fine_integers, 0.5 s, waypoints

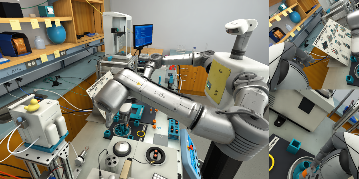R 659 74 88, 0 3 -100, 34 94 3, 3, tips 17 38 134, 17 65 135, 7 49 68, -11 47 60. L 726 336 351, 13 -23 -96, -50 83 -26, 104, tips 9 10 133, 25 -112 135, 6 -113 135, -11 -113 131. Base. Camera 577 830 731, 4 -89 -46, -100 -6 3
65945,7367,8814,-5370,-30868,-464,272,1650,3813,13414,1717,6547,13543,690,4864,6771,-1084,4700,6019,72557,33553,35109,-8116,29397,-3959,10370,876,1000,13306,2486,-11241,13486,646,-11266,13529,-1137,-11324,13130,0,0,0

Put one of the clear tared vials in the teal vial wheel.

65984,7375,7641,-5374,-30877,-471,9,1748,4905,13025,1872,5464,13215,685,4814,6809,-1082,4625,6053,72544,33551,35118,-8117,29397,-3948,10370,877,990,13309,2492,-11246,13485,644,-11255,13531,-1140,-11325,13128,-2,-15,4
